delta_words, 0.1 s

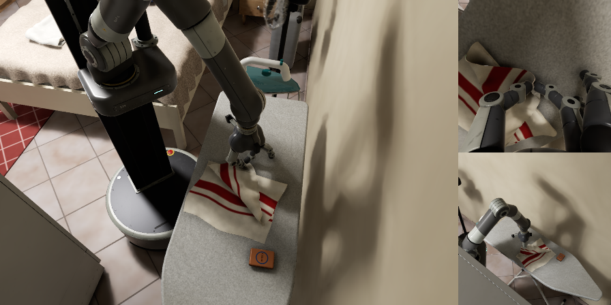R 50 861 593, 0 100 0, 84 0 54, 0, tips 0 -16 174, 30 94 176, 0 8 175, -30 95 176. Camera 1763, 0 81 59, 100 0 0

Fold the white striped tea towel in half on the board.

R right 0 tipaway 0 close 1t500504499i500501499m500494498r500500500
